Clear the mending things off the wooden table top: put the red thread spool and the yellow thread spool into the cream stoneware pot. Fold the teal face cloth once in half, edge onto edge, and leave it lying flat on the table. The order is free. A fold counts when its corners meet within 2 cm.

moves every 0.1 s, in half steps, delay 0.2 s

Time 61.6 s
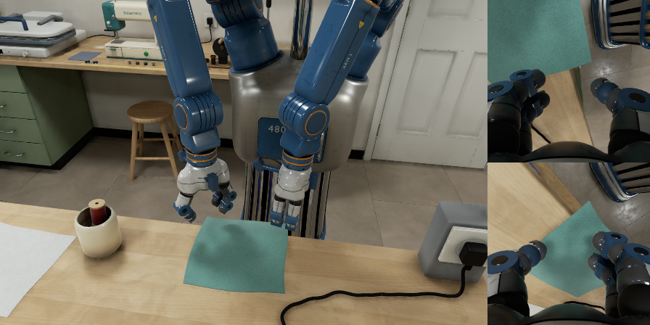C534 R482624396502600496585501552048t500464616i515534618m485535618e465503436 L526625392496600494539508592048t500536616i515466617m485466617e558502420

R495498513490528492500 L507500507490504507500
R494498514490528492500 L505500509490504507500
R495498513490528492500 L505498509491506505500
R497500514492528491500 L505500509491506505500
R497502514492530491500 L505500509490504507500
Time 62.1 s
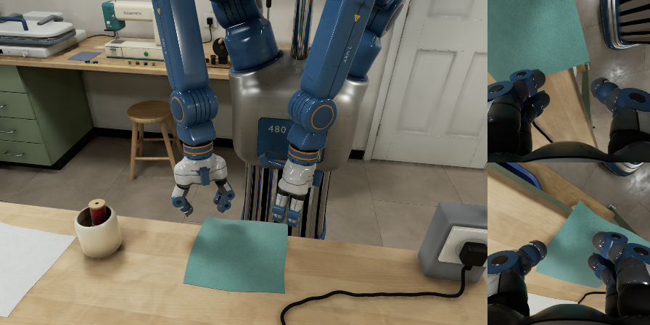C534 R481623399506599487596498529048t500464616i515534618m485535618e468499437 L528625394490599487541516590048t500536616i515465617m485466617e555499423

R495502515491528490500 L505500509490504507500
R495498515489528488500 L504498507488504508500
R495498515489528488500 L504500507488506508500
R497500514491528487500 L505500509488506508500e455506528
R497500514491528487500 L505500509488504508500e453508529
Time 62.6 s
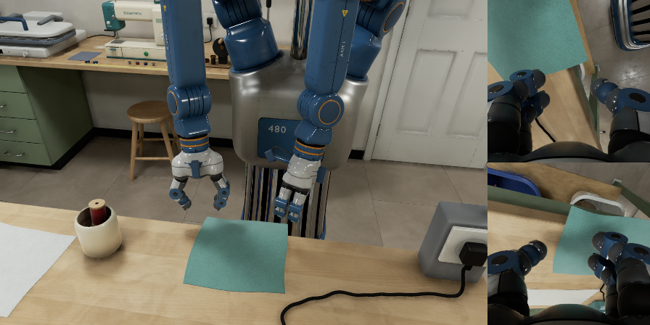C534 R479624402510597476599490502048t500464616i515534618m485535618e475497436 L529625396483596478544528585048t500536616i515465617m485466617e545497429

R495498515491526487500 L504498510488504508500
R495498515489526485500 L504498510487504506500
R497500514490526483500 L505500509487504506500
R497500514490526483500 L504500510485504508500
R497500514490526483500 L502500509485504508500
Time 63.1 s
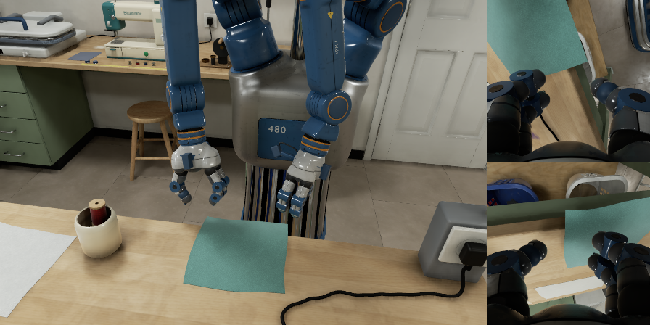C534 R478623406515592464594476477048t500464616i515535618m485535618e473497436 L530625399474591468545541579048t500536616i515465617m485466617e534500436

R498500513491524481500 L502500509488504508500
R498500513491522481500 L505500509487504509500
R499500511491522481500 L504500510485504508500
R499500511490522480500 L502500509485504508500e476530509
R499500511490520480500 L501500507485504508500
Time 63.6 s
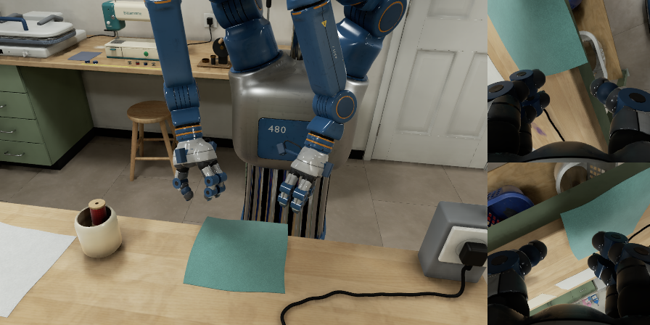C534 R477623410520585451581458459048t500464616i515535618m485535618e463501438 L531624401466584458544554572048t500536616i515465617m485466617e527505439

R501500510490520480500 L501502507485504508500
R502502509490520480500 L501504510487502509500
R502504509491518478500 L501504510485502508500
R504504510491516478500 L501506510485504508500
R504506510490516480500 L498508510485504508500
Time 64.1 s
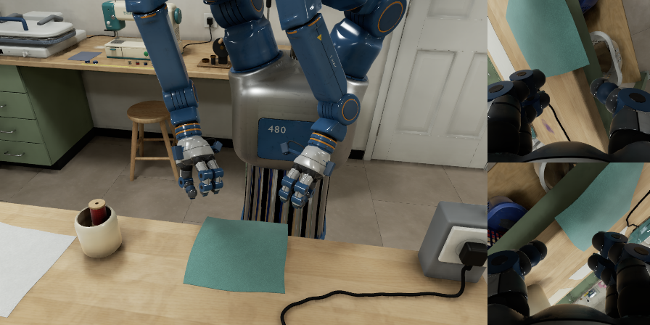C534 R477624412524575439561439449048t500464616i515535618m485535618e453507441 L531625403458575448542566562048t500536616i515465617m485466617e522513440

R505508509490514480500 L498508510484502509500
R507510507490514480500 L499508511484502509500
R504512507490512480500 L499510511487502509500
R504514507490512480500 L498512510487502509500
R505514506490510480500 L495514510485502508500e493554501
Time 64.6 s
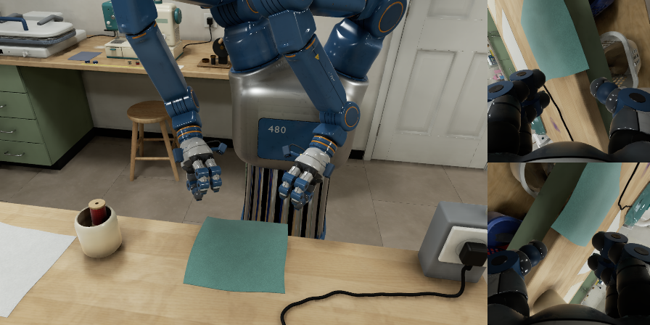C534 R478626415528564428539424448048t500464616i515535618m485535618e444518444 L531627406451563439538578550048t500536616i515465617m485466617e519525438

R505516506488508481500 L498516510484502509500e493558501
R505516506485506484500 L498518510485502511500
R505518506485504487500 L497518508484500512500
R506520503482502489500 L497518506484500512500
R504520502482500492500 L498522504484500512500
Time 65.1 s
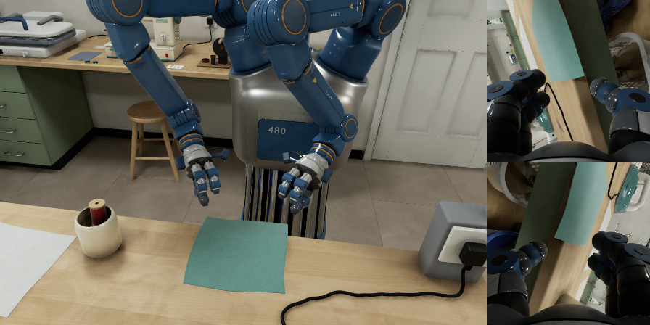C534 R479630417532550419520413454048t500464616i515535618m485535618e436532447 L531631408445549433531587538048t500536616i515465617m485466617e518539437

R503524500485500495500 L497524500487500512500
R501528499487500495500 L497528497491500508500
R501522499 L499522499496500504500
R500508500497500500500 L499508501499500501500
R500500500 L500500500
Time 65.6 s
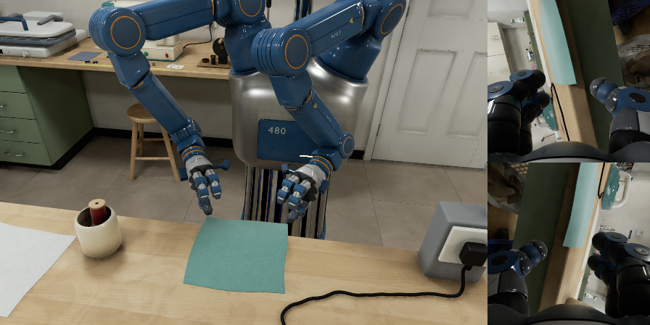C534 R480637417534535413513406468048t500464616i515535618m485535618e433548450 L530637409441534427522594526048t500536616i515465617m485466617e521554436

hold
hold
hold
R502500493 L496500496
R505500485 L491502490
R508502479 L487502485
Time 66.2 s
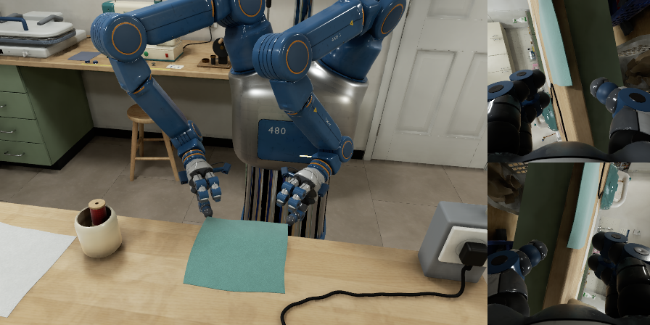C534 R480638417534533412513406469048t500464616i515535618m485535618e433550451 L529638409441533427521594526048t500536616i515465617m485466617e521556436

R510502478 L485502481
R511502476501500499500 L484502479
R510502475 L483504481
R510502475 L484504482
R510502475 L487502482
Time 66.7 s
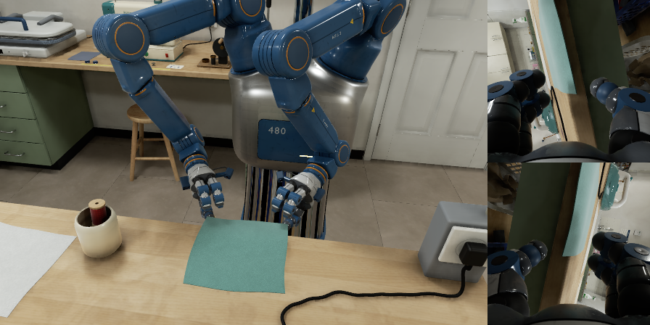C534 R482639411535534412512406469048t500464616i515535618m485535618e435550448 L526639404441533427521594526048t500536616i515465617m485466617e521554435

R508502479 L488500484
R505500485 L489500488
R503500492 L495500494
R501500499
hold
